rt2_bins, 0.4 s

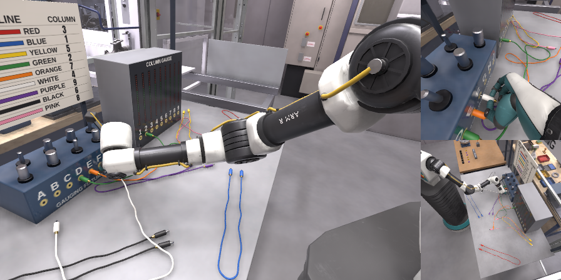R 373 -700 41, 53 -22 -82, -67 -70 -24, 1, tips 17 35 106, 19 57 108, 7 45 62, -10 43 56, -22 41 51. Base. Camera 330 -18 515, -36 -80 -48, -92 38 8

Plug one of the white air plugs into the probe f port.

0 128 128 128 128 128 128 255 129 132 126 129 125 126 128 128 128 128 128 128 128 128 128 128 128 128
